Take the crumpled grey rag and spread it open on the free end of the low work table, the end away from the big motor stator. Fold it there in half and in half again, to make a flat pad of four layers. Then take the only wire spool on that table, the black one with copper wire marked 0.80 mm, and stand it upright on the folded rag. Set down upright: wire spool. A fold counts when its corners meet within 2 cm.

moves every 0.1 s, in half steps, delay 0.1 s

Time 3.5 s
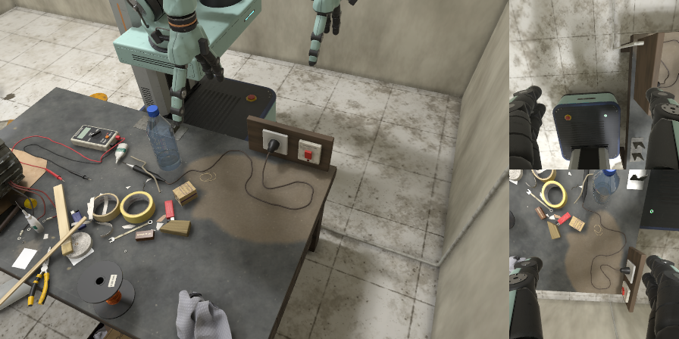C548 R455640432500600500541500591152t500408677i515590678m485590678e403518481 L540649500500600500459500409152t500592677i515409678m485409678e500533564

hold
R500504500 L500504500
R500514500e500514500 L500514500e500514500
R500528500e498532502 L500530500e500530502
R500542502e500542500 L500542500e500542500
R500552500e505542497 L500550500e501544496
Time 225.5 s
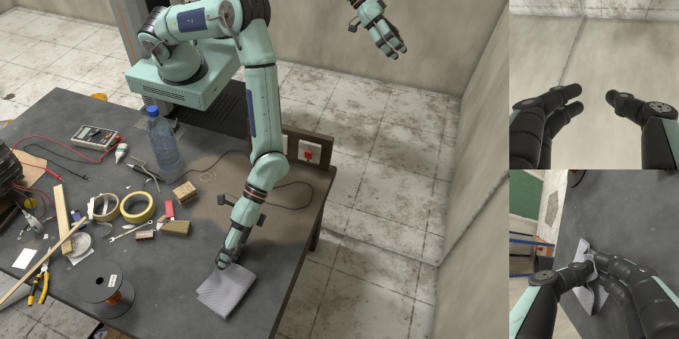C548 R467719360456565438512573567000t500489676i515509678m485508678e485600452 L601661508562558446547528584034t500529677i515473678m485472678e502559576

R499496496t500479501i500521501m500522500
R499496496t500488501i500513501m500513501
R501496496t500496500i500505500m500505500
R501494496
R499494496
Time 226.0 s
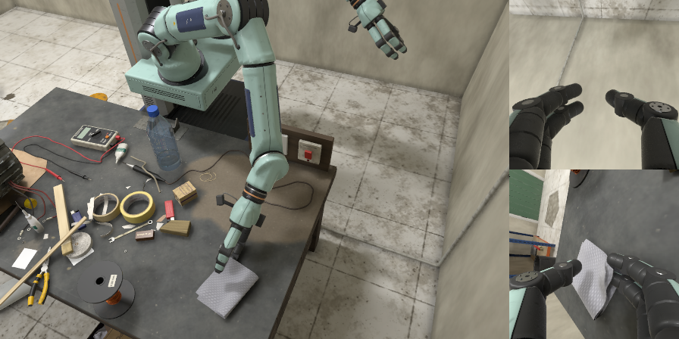C548 R466718359456565438512573567037t500470677i515529678m485529678e484599451 L601661508562558446547528584034t500529677i515473678m485472678e502559576

hold
R498496498
R501496496
R499494496
R501496496
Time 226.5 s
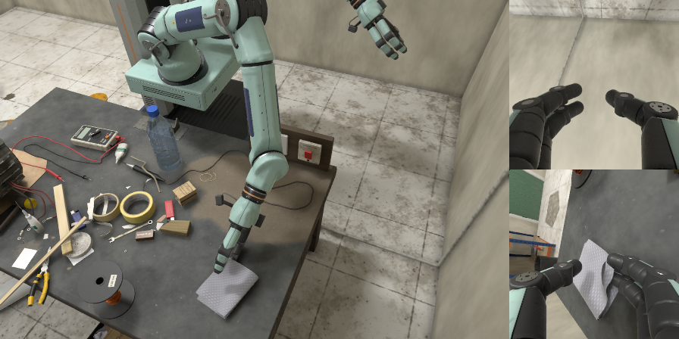C548 R466716358456565438512573567036t500470677i515529678m485529678e483599451 L601661508562558446547528584034t500529677i515473678m485472678e502559576

R500496500506494503500
R501498506511488506500
R502498511515482510500
R504500513520478513500
R502500514522476514500
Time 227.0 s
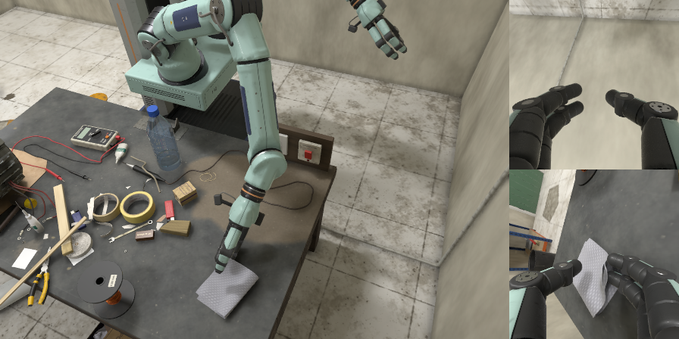C548 R467716359458567439500567574036t500470677i515529678m485529678e479595449 L601661508562558446547528584034t500529677i515473678m485472678e502559576

R502498514524474514500
R504500515524472514500
R502500514524474514500
R502500512522476512500
R502498511522476512500
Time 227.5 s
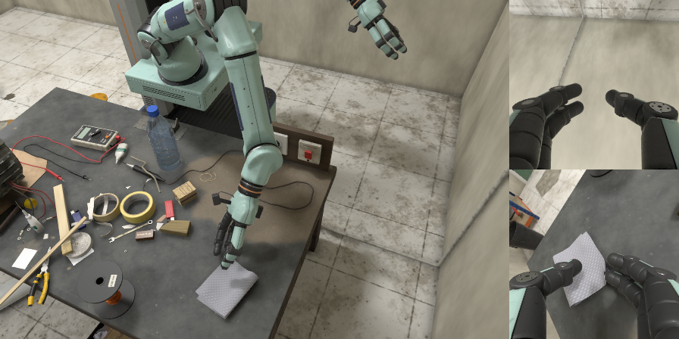C548 R468716364463575445473548584036t500470677i515529678m485529678e470590446 L601661508562558446547528584034t500529677i515473678m485472678e502559576

R502500511519480511500
R503500509513486508500
R501500504
hold
hold
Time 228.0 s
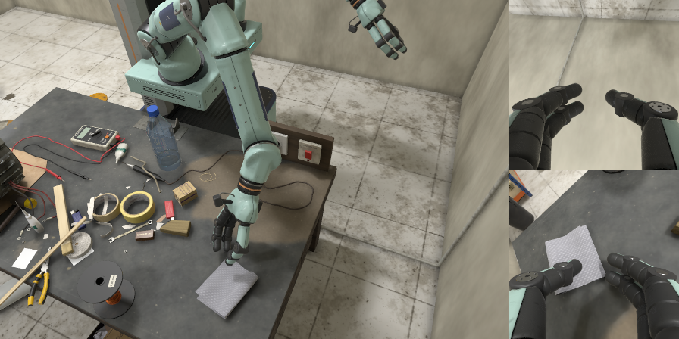C548 R468716366464579450459535584036t500470677i515529678m485529678e467588444 L601661508562558446547528584034t500529677i515473678m485472678e502559576

R505480493
R511460483502498500500
R514458462508488501500
R514472439512476502500
R510486425516470502500
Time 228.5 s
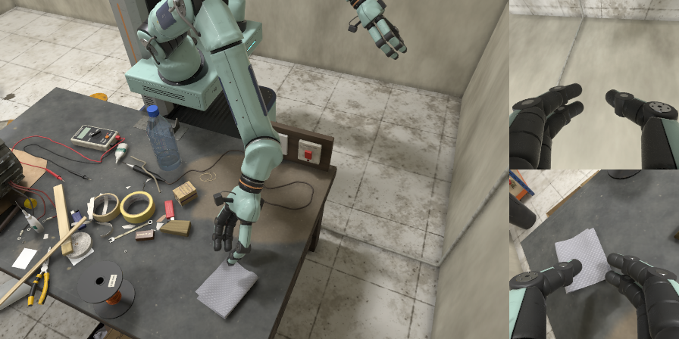C548 R470709360467580450454532583037t500470677i515529678m485529678e460586441 L601661508562558446547528584034t500529677i515473678m485472678e502559576

R508492422518466503500
R506496422518466503500
R508496422518466501500
R508496422518464501500
R508502424518466503500
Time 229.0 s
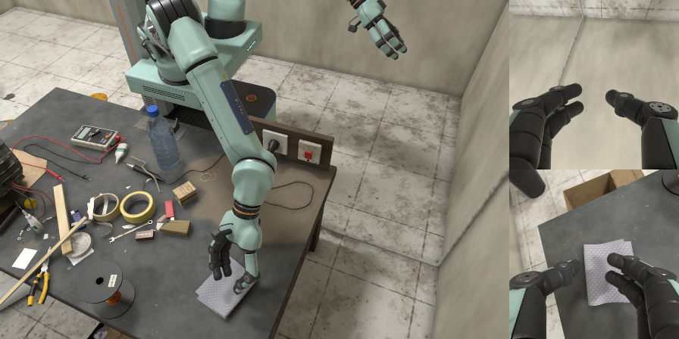C548 R473708339478588457430517569037t500470677i515529678m485529678e447597429 L601661508562558446547528584034t500529677i515473678m485472678e502559576

R506510434514472502500
R503524456508484499500
R498532473502492498500
R501536484
R504528486
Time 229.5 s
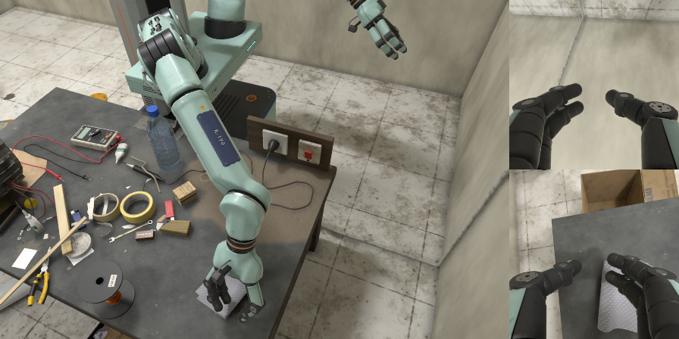C548 R474713326484591462419510557037t500470677i515529678m485529678e444612422 L601661508562558446547528584034t500529677i515473678m485472678e502559576

R507516491
R509508491e499520494
R511506492e497520495
R509508491e501520496
R511508494
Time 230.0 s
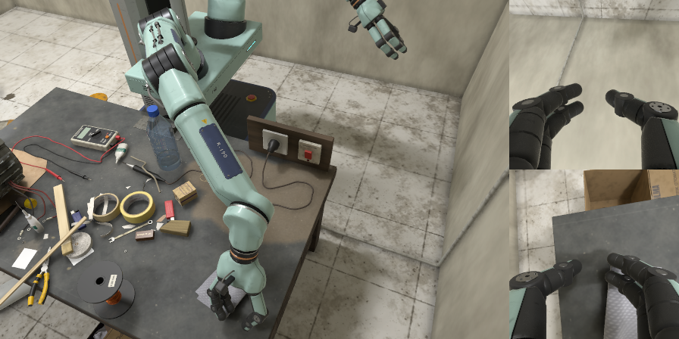C548 R476717324485591462419510557037t500470677i515529678m485529678e445618420 L601661508562558446547528584034t500529677i515473678m485472678e502559576

R509512495
R505514495
R502512498
hold
hold
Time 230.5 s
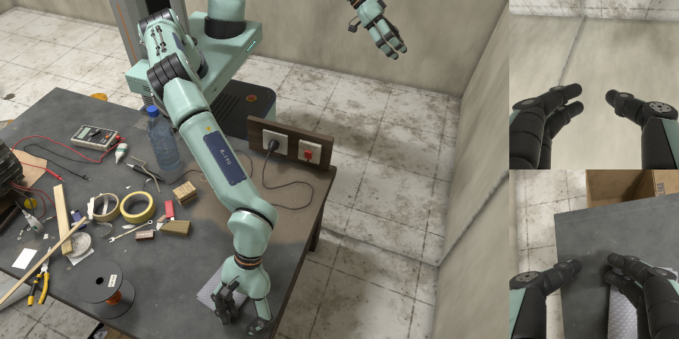C548 R478720323485591462419510557036t500470677i515529678m485529678e446622419 L601661508562558446547528584034t500529677i515473678m485472678e502559576

hold
hold
R502480498t500497500i500503500m500503500
R502458498t500493500i500506500m500507500
R499442504498500502500t500490500i500510500m500510500
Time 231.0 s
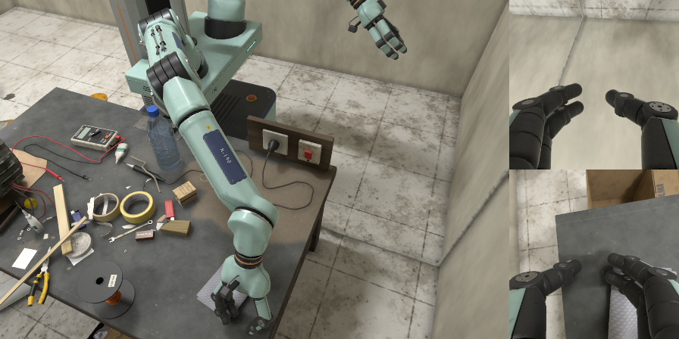C548 R478716322485591461419511557041t500467677i515531678m485531678e446619420 L601661508562558446547528584034t500529677i515473678m485472678e502559576

R492442511497500506500t500489500i500511500m500511500
R476448523494498509500t500489500i500512500m500512500
R460458536490496515500t500490500i500510500m500510500
R450462547487496518500i500507500m500507500
R445464554487496520500
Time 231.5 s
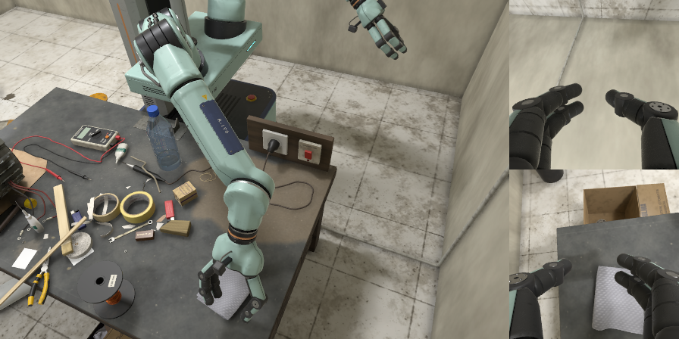C548 R470703330477586454416507554072t500452677i515546678m485546678e443600426 L601661508562558446547528584034t500529677i515473678m485472678e502559576

R445468552489496520500
R457476542491498517500
R474486526494500511500
R488494510
R498498502500500502500
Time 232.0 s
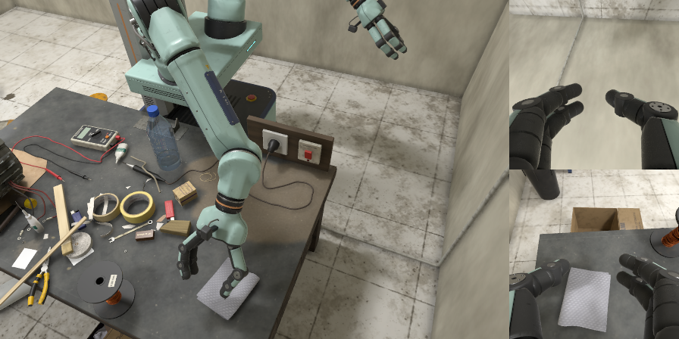C548 R460697338469579447415501552074t500451677i515547678m485547678e443587433 L601661508562558446547528584034t500529677i515473678m485472678e502559576

hold
hold
R480502511497500504500
R456504523493500505500
R432504536489498506500
R416506545487498508500
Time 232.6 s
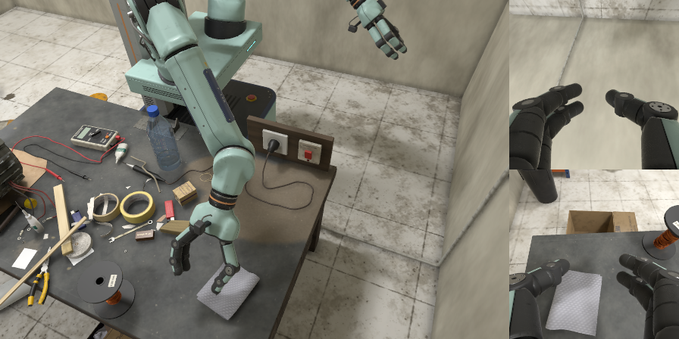C548 R452698343466575443414500551074t500451677i515547678m485547678e441583436 L601661508562558446547528584034t500529677i515473678m485472678e502559576

R409508550484498510500
R405508552484500510500
R403508551484500512500e474484508
R405508550484498512500e469490501
R409508548484498510500
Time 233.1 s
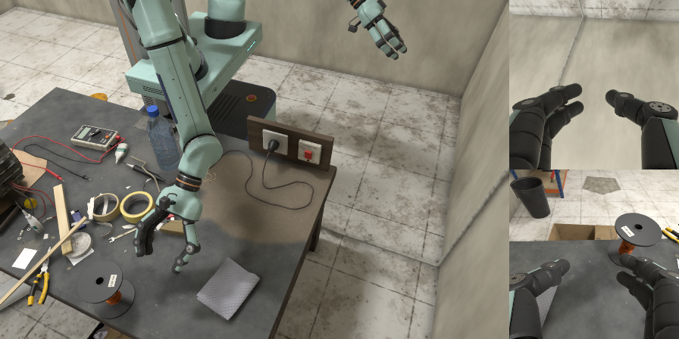C548 R426700356461562432413500549074t500451677i515547678m485547678e435577440 L601661508562558446547528584034t500529677i515473678m485472678e502559576

R416508545487500508500
R431506538489500508500
R449504526491500507500
R472502514
hold
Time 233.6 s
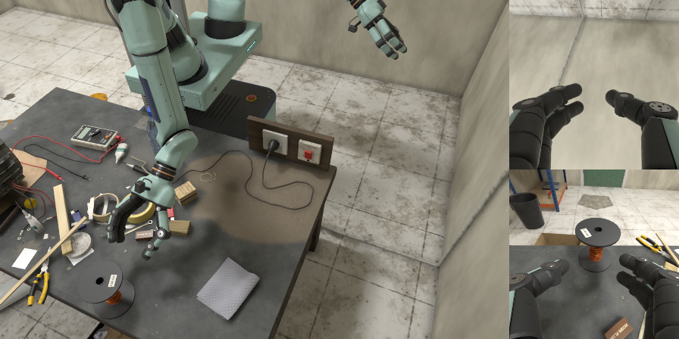C548 R410701365459553426413499549074t500451677i515547678m485547678e431578438 L601661508562558446547528584034t500529677i515473678m485472678e502559576

R500500500
hold
R500502498t500502500i500498500m500498500
R493514491498500500500t500505500i500495500m500495500
R487530480498500502500
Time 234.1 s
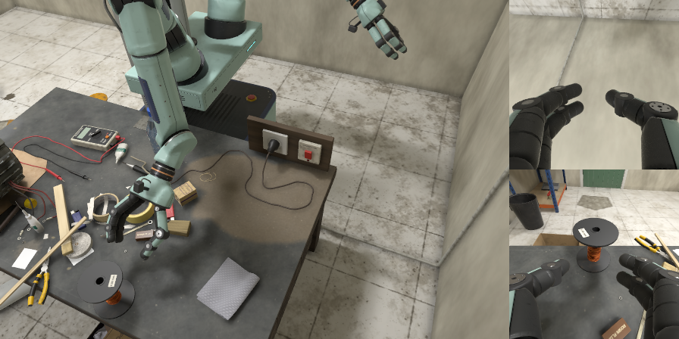C548 R410702364458553426413500549071t500452677i515546678m485546678e431579437 L601661508562558446547528584034t500529677i515473678m485472678e502559576

R481546469498500502500t500501500i500499500m500499500
R478550462496500501500t500508499i500494499m500494499
R476546460496500501500t500501500i500499500m500498500
R478536460t500506499i500495499m500495499
R478524462498498502500t500498500i500501500m500501500
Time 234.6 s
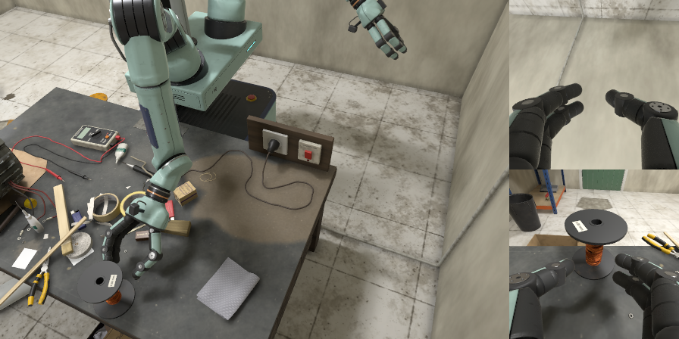C548 R404714354457550425413500549060t500458676i515541678m485541678e433592428 L601661508562558446547528584034t500529677i515473678m485472678e502559576

R478516462
R478510462i500501501
R479506464
R483504469
R484502473
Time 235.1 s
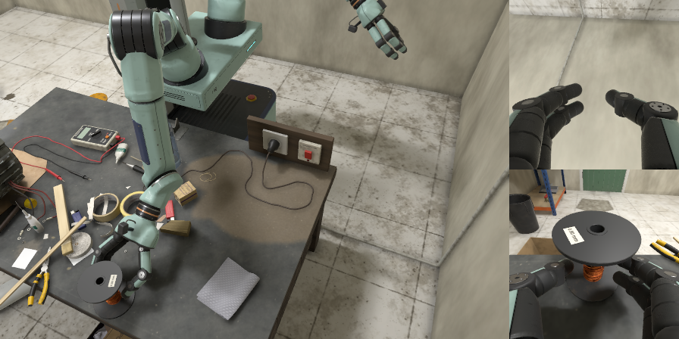C548 R398717344457550424413499549062t500457676i515542678m485542678e431598425 L601661508562558446547528584034t500529677i515473678m485472678e502559576

R491500482
hold
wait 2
Rt500503501i500496500m500497501
Rt500504501i500495500m500496501
Rt500505500i500495500m500495500
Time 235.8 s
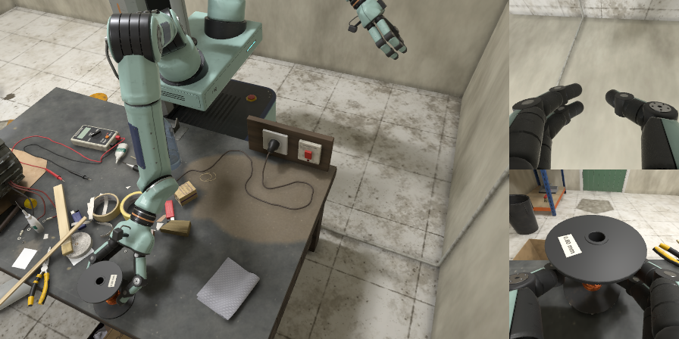C548 R397717342458550424413500549060t500458677i515540678m485541678e430598424 L601661508562558446547528584034t500529677i515473678m485472678e502559576

Rt500505500i500494500m500495500
Rt500506500i500494500m500494500
Rt500505500i500494500m500495500
Rt500505500i500494500m500495500
Rt500506500i500494500m500495500
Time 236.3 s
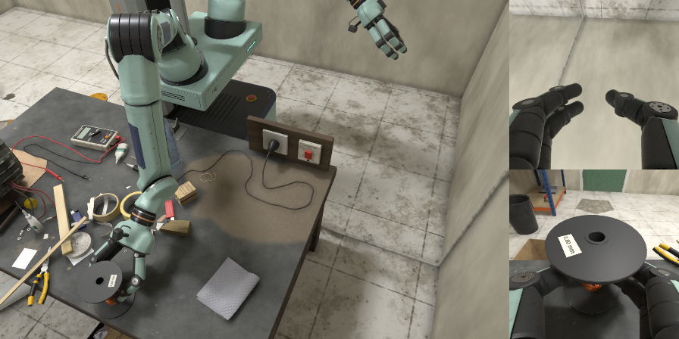C548 R397717342458550424413500549044t500466677i515532678m485533678e430598424 L601661508562558446547528584034t500529677i515473678m485472678e502559576

Ri500494500m500495500
Rt500505500i500494500m500495500
Rt500506500i500494500m500495500
Rt500501500i500494500m500495500
Ri500499500m500495500
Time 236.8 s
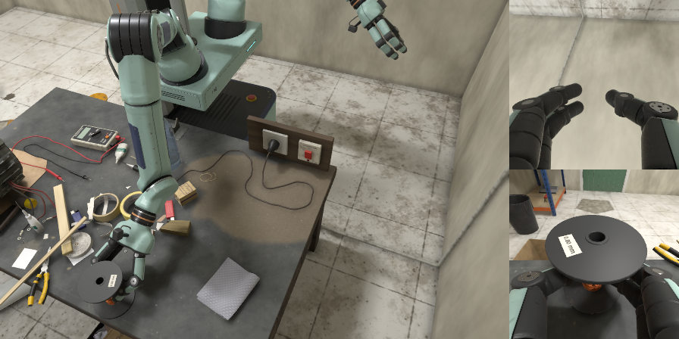C548 R397717342458550424413500548031t500472677i515524679m485526678e430598424 L601661508562558446547528584034t500529677i515473678m485472678e502559576

Rt500507498i500495498m500496499
Rt500518493i500488495m500489496
Rt500528489i500481492m500482493
Rt500529488i500479492m500480492
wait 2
R504480503
R507458505
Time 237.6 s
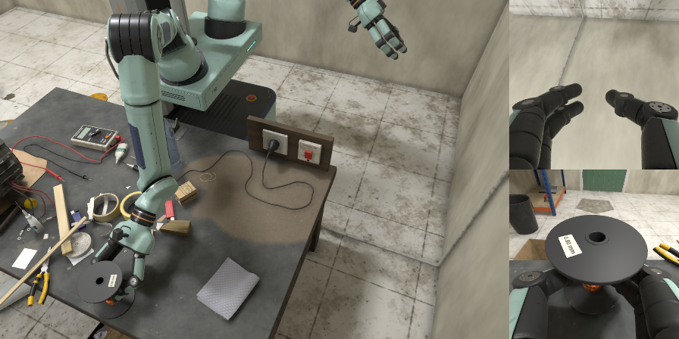C548 R397717342458550424413499549027t500474676i515522678m485524678e430597425 L601661508562558446547528584034t500529677i515473678m485472678e502559576

R518440503
R532440505
R556458505e517468523
R580476505e532486513
R592492504
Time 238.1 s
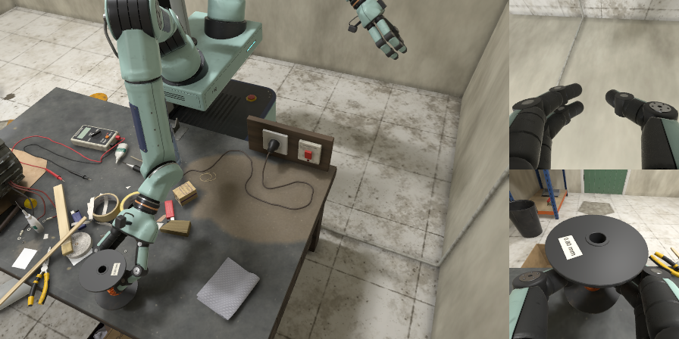C548 R406705343458550424412500548027t500474676i515522678m485525678e433588431 L601661508562558446547528584034t500529677i515473678m485472678e502559576

R594494505
R592496504
R594496505
R594496505
R594496505
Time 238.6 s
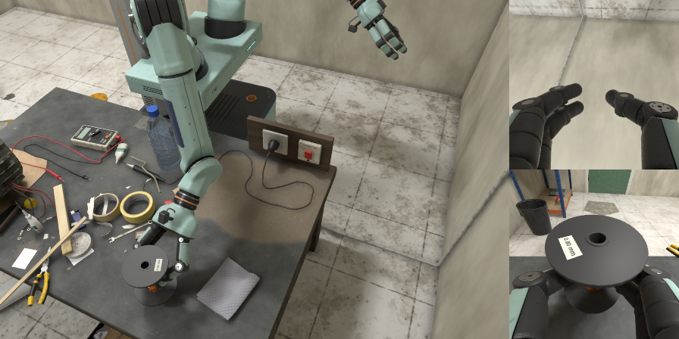C548 R432703344458550424413500549027t500474676i515522678m485525678e447589433 L601661508562558446547528584034t500529677i515473678m485472678e502559576

R595496503
R594496505e541516509
R592496504e539518508
R588498504e541520507
R577508502
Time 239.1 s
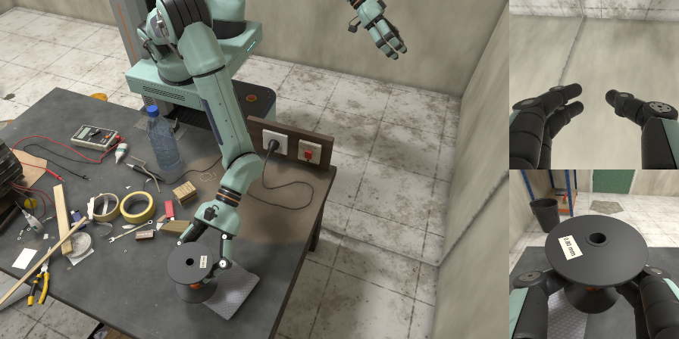C548 R457703345457550424413499549027t500474676i515522678m485525678e459594436 L601661508562558446547528584034t500529677i515473678m485472678e502559576

R559518501
R540524500
R530522501
R516514501
hold
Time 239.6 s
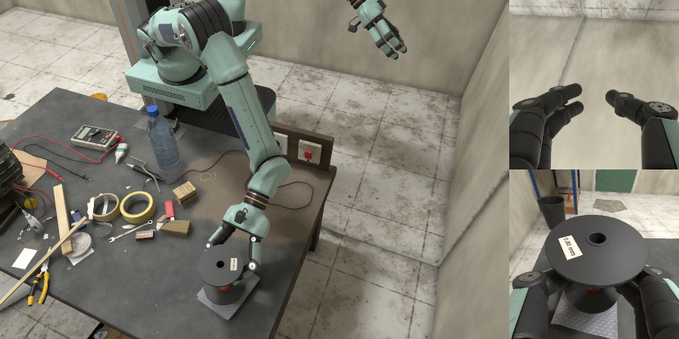C548 R470709345457550424413499549027t500474676i515522678m485525678e466601436 L601661508562558446547528584034t500529677i515473678m485472678e502559576

hold
hold
hold
R500500500
R500504500
R500506500
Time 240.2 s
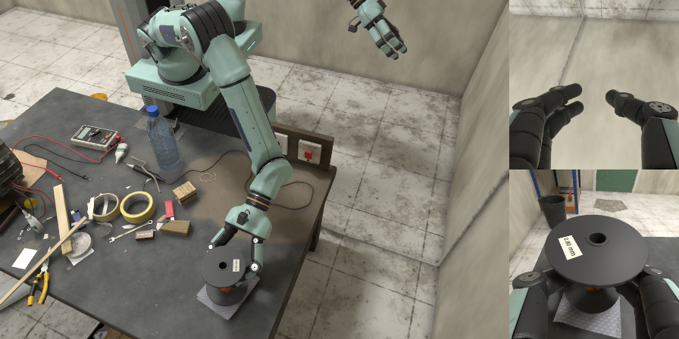C548 R470709345458550424413499549027t500474676i515522678m485525678e466601435 L601661508562558446547528584034t500529677i515473678m485472678e502559576

R500506500
R500508500
R500508500
R500508502
R500508502
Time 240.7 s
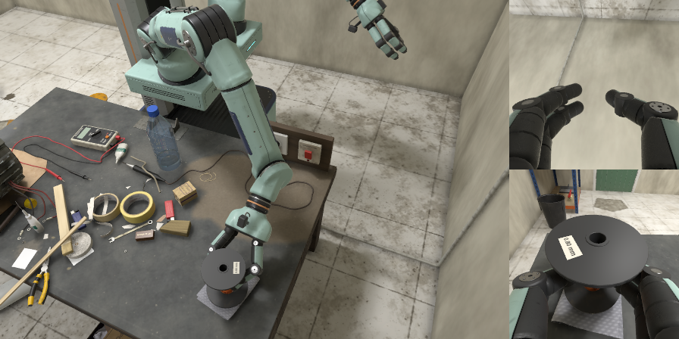C548 R469712345458550424413500549027t500474676i515522678m485525678e467603435 L601661508562558446547528584034t500529677i515473678m485472678e502559576

R502510500
R502508500
R500506500
R500506500
R500508500
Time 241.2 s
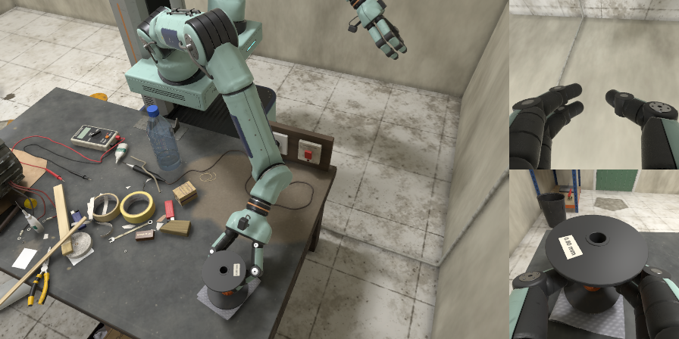C548 R469715345458550424413499549027t500474676i515523678m485525678e468605434 L601661508562558446547528584034t500529677i515473678m485472678e502559576

R502510502
R502510502
R500498500
hold
R502500502500500500500
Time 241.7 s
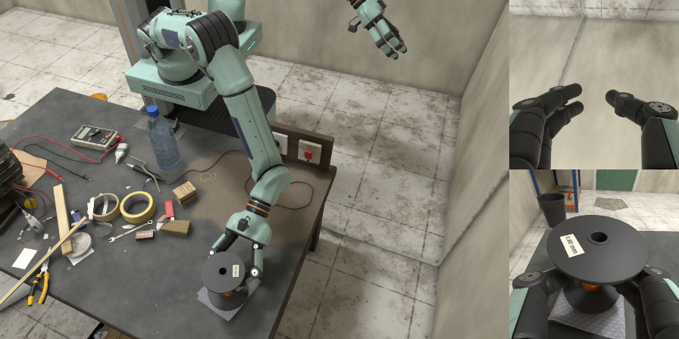C548 R469715345458550424413500549027t500474676i515523678m485525678e468605434 L601661508562558446547528584034t500529677i515473678m485472678e502559576

hold
hold
hold
R500498500500500500500
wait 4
R500500500t500514496i500489497m500489497
Rt500499500i500499500m500499500
Ri500501500m500501500
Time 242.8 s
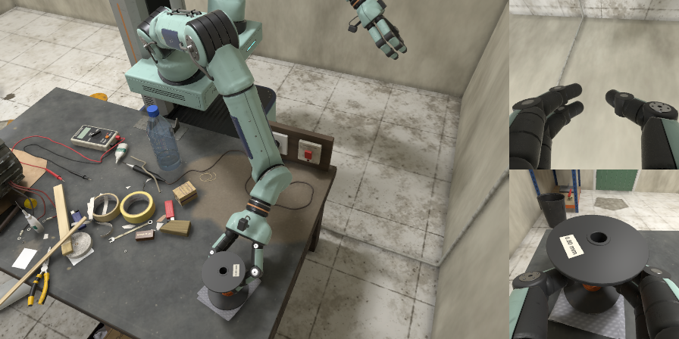C548 R470715345458550424413501549028t500474676i515523678m485525678e468605434 L601661508562558446547528584034t500529677i515473678m485472678e502559576

hold
Rt500500499i500500499m500501500
Ri500500499m500501500
Rt500496500i500504500m500505500
Rt500491500i500511499m500509499
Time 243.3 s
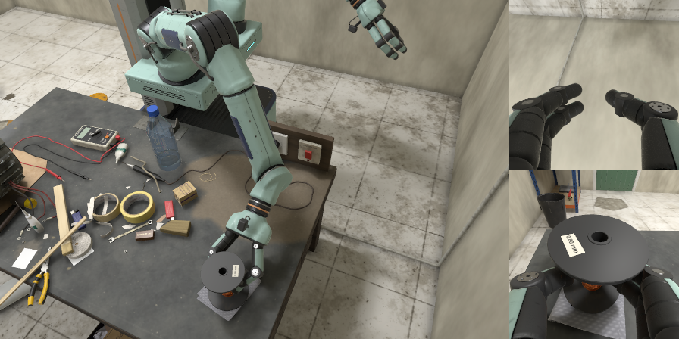C548 R470715345458550424413500549033t500472676i515526678m485527678e468606434 L601661508562558446547528584034t500529677i515473678m485472678e502559576

Rt500488500i500515499m500511500
Rt500488500i500514499m500511500
Rt500492500i500509500m500508500
Rm500505500
hold
